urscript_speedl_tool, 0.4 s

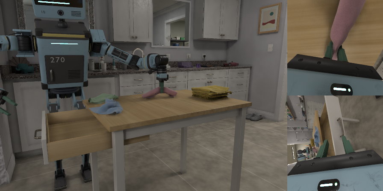R -648 226 909, 86 47 -20, -51 82 -27, 44. L 119 212 1305, 0 100 0, -17 0 99, 15. Base. Camera 1017, 0 18 98, 100 1 0

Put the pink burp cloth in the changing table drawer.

speedl(in_tool([0.000, 0.000, 0.000, 0.00, 0.00, 0.00]), a=5) # right
rq_move(153) # right
speedl(in_tool([0.027, -0.007, -0.094, 0.00, -0.01, 0.14]), a=5) # left
rq_move(228) # left
set_base([0.000, 0.000, 0.000])
